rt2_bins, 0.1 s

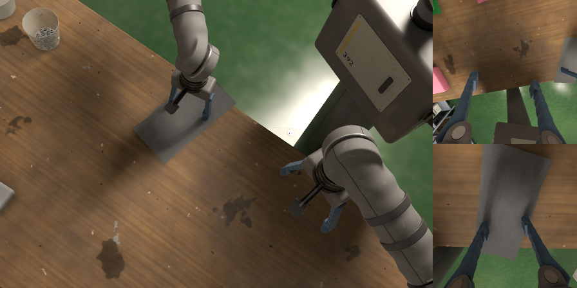R 419 -205 19, 0 0 -100, 57 -82 0, 80. L 379 170 258, 0 0 -100, 3 -100 0, 124. Camera 775 247 1261, -27 -25 -93, -85 52 11

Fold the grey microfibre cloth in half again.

0 127 127 128 128 128 136 91 128 128 128 128 128 128 0
